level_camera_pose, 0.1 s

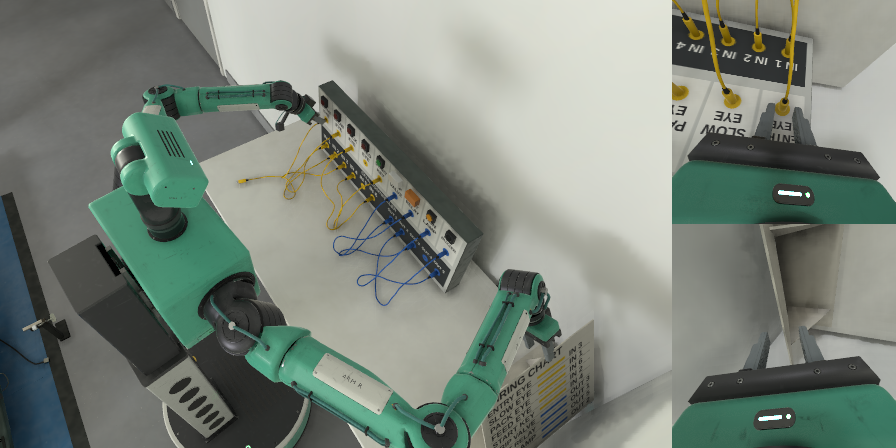R 473 1033 365, 41 85 -32, -47 50 73, 44. L -56 1120 1228, 54 76 35, -54 -1 84, 27. Base. Camera 2127, 0 82 57, 100 0 0
R618758341541585468453550573044 L486780557554576535446499584027 B500500500

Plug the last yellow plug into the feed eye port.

L480775555554576535446500584027
